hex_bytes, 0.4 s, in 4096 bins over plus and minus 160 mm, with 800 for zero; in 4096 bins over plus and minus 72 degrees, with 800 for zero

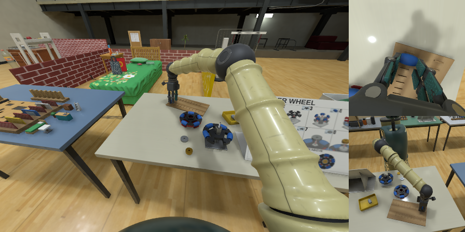R -11 446 820, 0 100 0, 49 0 87, 39. Base. Camera 493, 0 60 80, 100 0 0

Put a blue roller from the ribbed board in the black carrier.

6166BE63180280C6D1C48800800800
